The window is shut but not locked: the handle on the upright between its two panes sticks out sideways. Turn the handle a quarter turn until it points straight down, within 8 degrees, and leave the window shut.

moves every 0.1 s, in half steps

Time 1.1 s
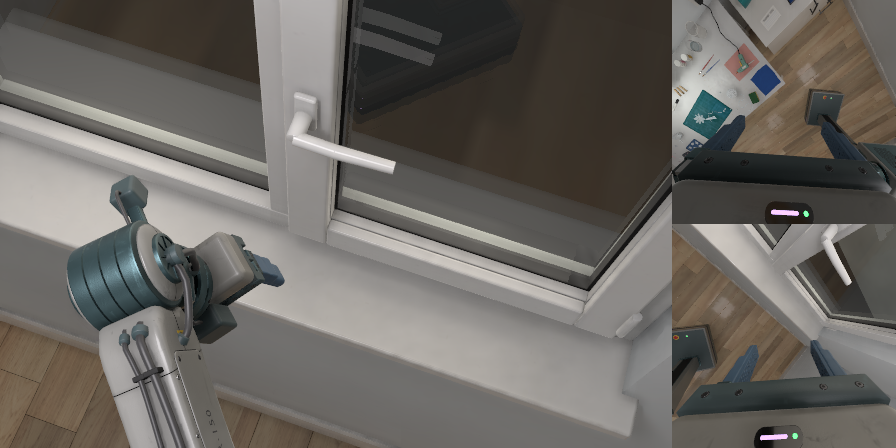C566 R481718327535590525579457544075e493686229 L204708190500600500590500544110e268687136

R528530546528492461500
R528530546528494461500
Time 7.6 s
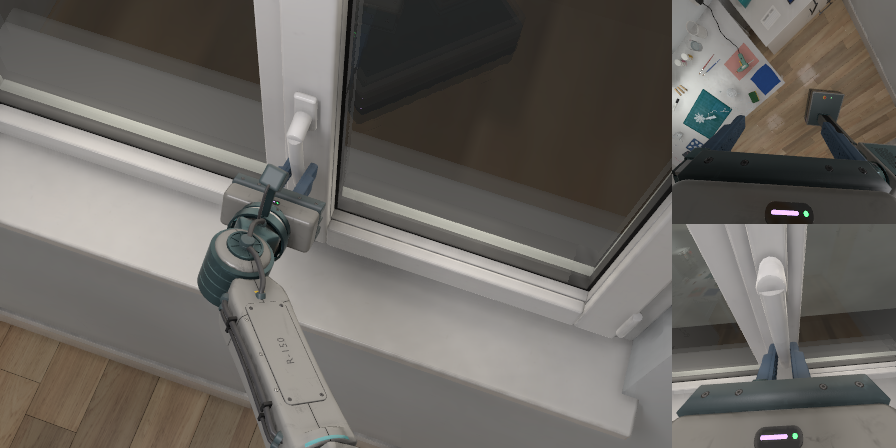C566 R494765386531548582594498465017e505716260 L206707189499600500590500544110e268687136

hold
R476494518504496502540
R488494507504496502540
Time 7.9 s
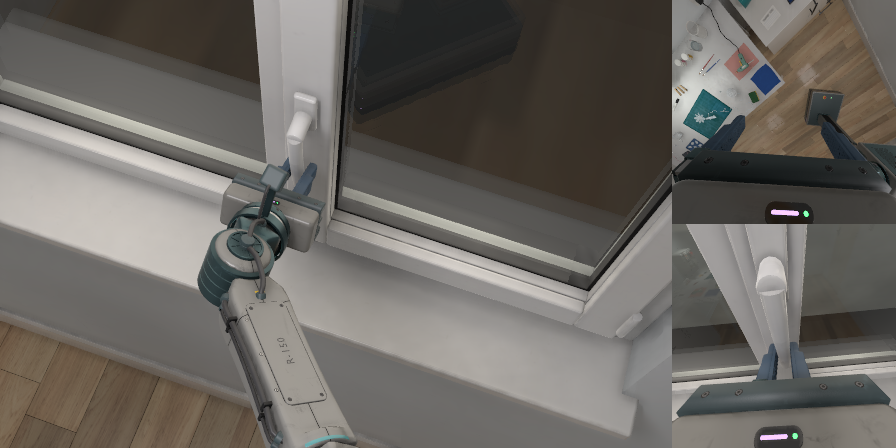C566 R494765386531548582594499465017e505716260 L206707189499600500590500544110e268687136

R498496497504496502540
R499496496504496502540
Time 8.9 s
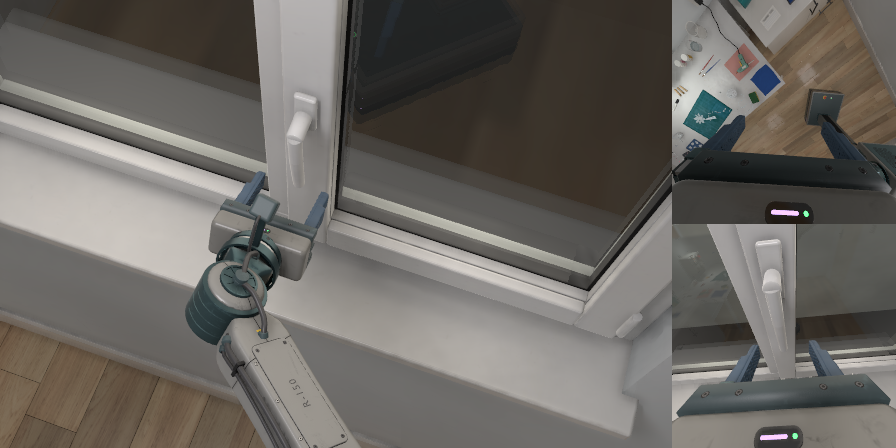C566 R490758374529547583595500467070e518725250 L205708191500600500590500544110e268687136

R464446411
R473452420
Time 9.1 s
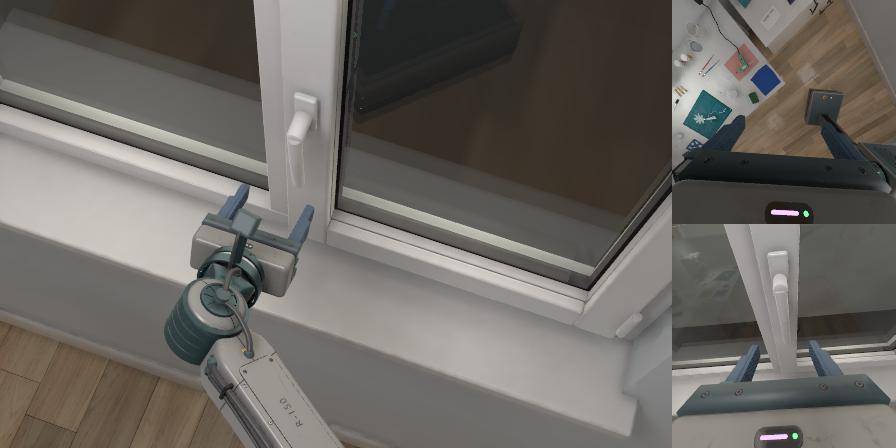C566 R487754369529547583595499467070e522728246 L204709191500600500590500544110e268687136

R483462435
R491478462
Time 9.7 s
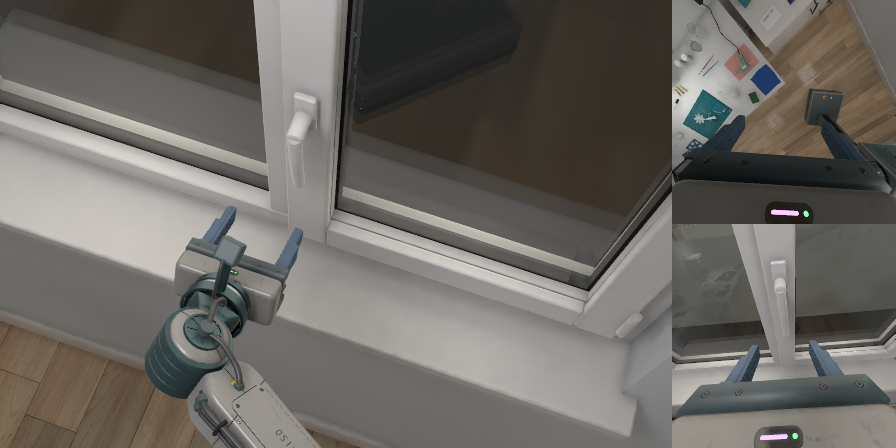C566 R483749360529547583595499467070e524731243 L204708191500600500590500544110e268687136

R502496493
hold
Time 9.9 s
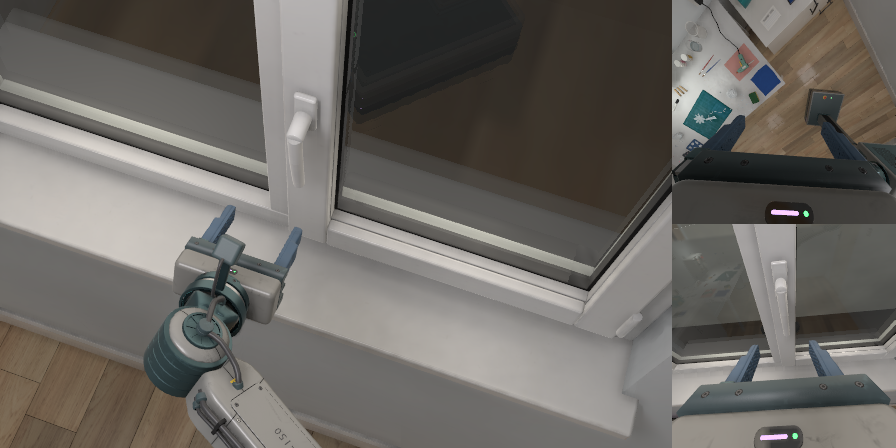C566 R483749360529547583594499467070e524731243 L204708191500600500590500544110e268687136

hold
hold
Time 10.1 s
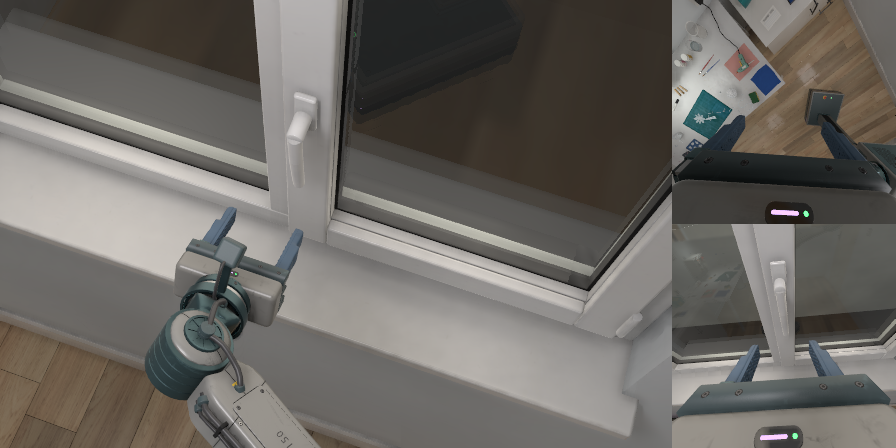C566 R484749359529547583595500467070e524731243 L204708190500600500590500544110e268687135

hold
hold
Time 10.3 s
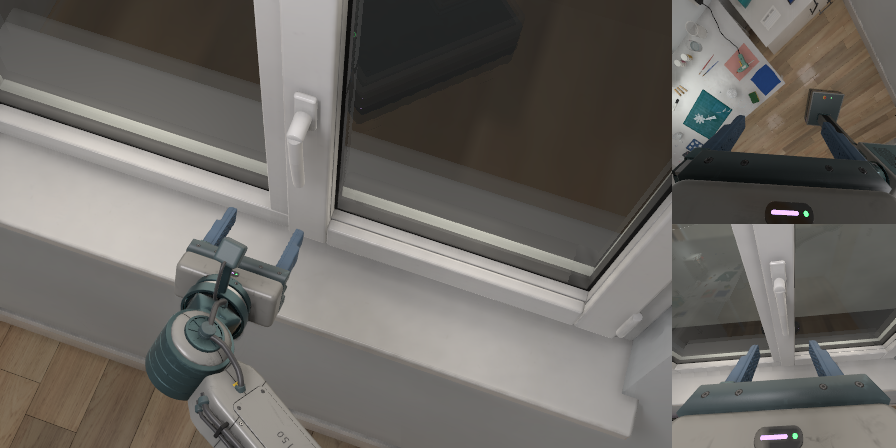C566 R484749359529547583595500467070e524731243 L204708190500600500590500544110e268687136

hold
hold
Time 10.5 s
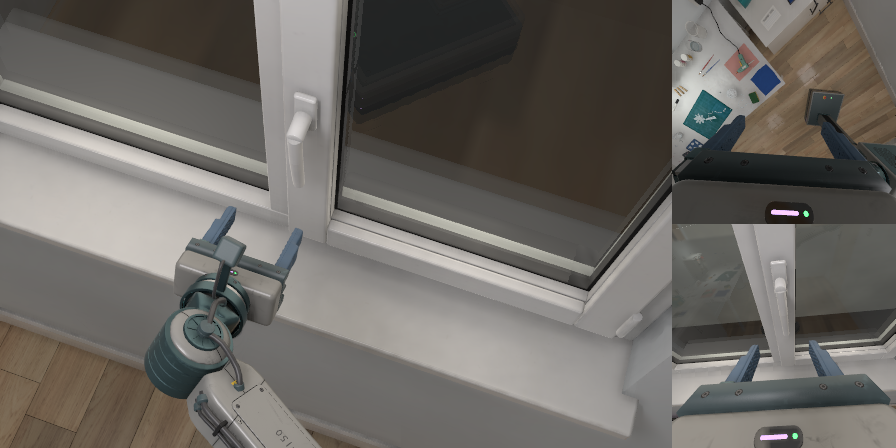C566 R483749360529547583595499467070e524731243 L204708191500600500590500544110e268687136

hold
L502498496
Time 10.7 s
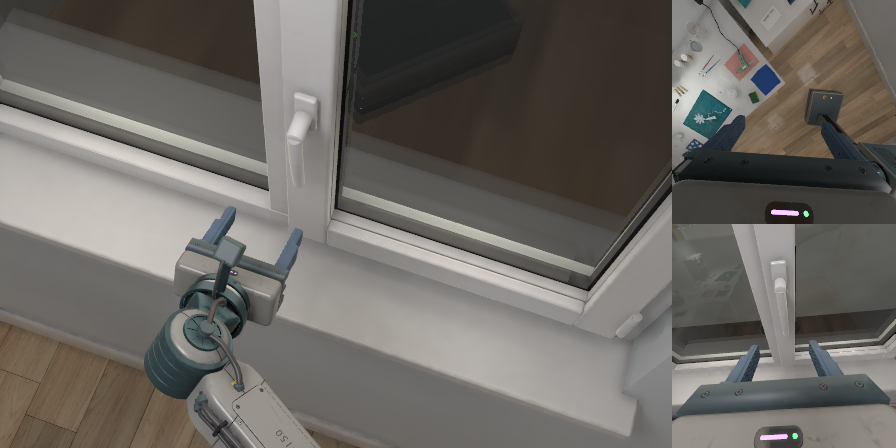C566 R484749359529547583595500467070e524731243 L204708190500600500590500544110e268687135

hold
hold
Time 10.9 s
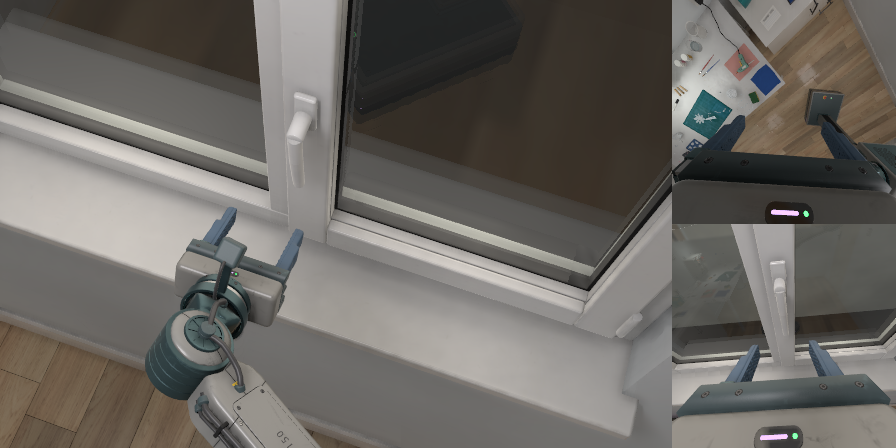C566 R484749359529547583595500467070e524731243 L204708190500600500590500544110e268687135

hold
hold
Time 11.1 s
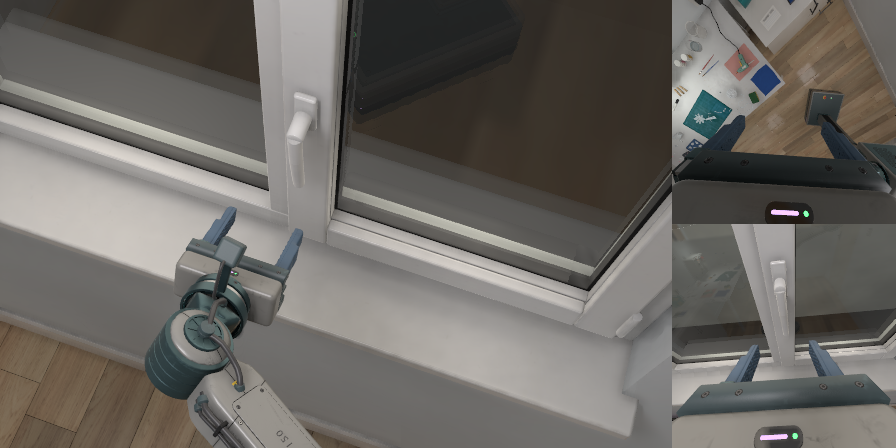C566 R484749359529547583595500467070e524731243 L204708190500600500590500544110e268687136

done
